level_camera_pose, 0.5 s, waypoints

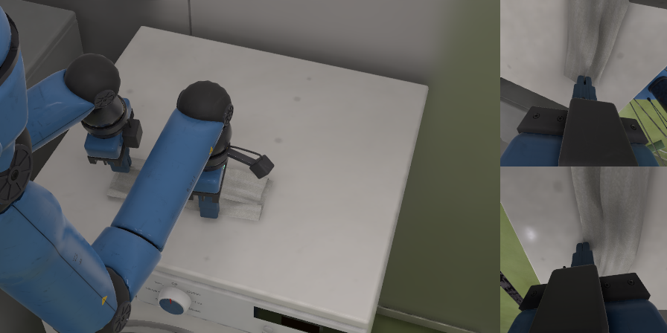R -59 956 790, 0 100 0, 14 0 99, 0. L -203 910 848, 3 97 22, -14 22 -96, 2. Camera 1820, 0 73 68, 100 -1 0
R485739448500600500514500599000 L449727462503597522486522404002

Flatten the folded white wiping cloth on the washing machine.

R485739448500600500514500599005 L448732459505595531487531406004
